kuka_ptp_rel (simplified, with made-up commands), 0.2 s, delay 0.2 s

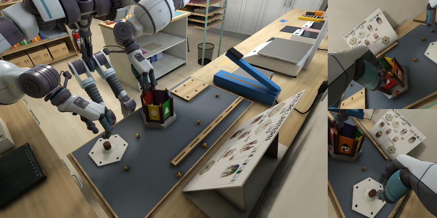R joints 77 73 -55 118 71 -55 13, 655 -318 127, 0 0 -100, 86 51 0, 26, tips 22 35 153, 30 81 154, 5 81 154. L joints 128 26 -110 128 46 -84 108, 609 -49 152, 10 1 -100, -100 2 -10, 0, tips 22 -47 152, 30 -65 154, 6 -64 154. Torso joints 434. Base. Camera 1161 -437 610, -57 49 -66, 70 71 -7

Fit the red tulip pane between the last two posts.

R: PTP_REL {A1 0.38, A2 0.12, A3 0.27, A4 0.19, A5 0.25, A6 -0.30, A7 0.02}
R: GRIP(25.5)
L: PTP_REL {A1 0.25, A2 -0.12, A3 -0.22, A4 -0.05, A5 -0.14, A6 0.08, A7 0.19}
SET_torso({t1 -3.4})
